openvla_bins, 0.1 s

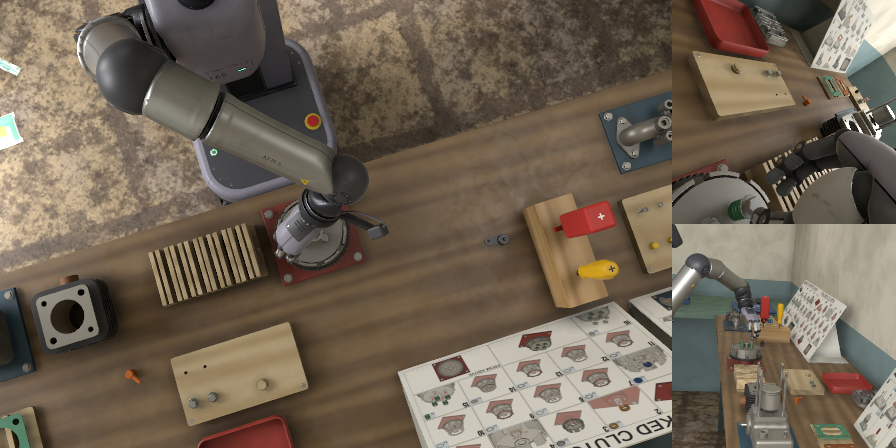R -55 31 987, 1 11 99, -77 64 -7, 19, tips 13 23 104, 20 55 105, 5 56 105, -8 34 55. Base. Camera 1122, 0 -11 -99

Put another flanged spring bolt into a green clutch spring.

128 128 128 128 124 91 62 128 128 128 128 128 128 128 128 128 128 128 128 128 128 128
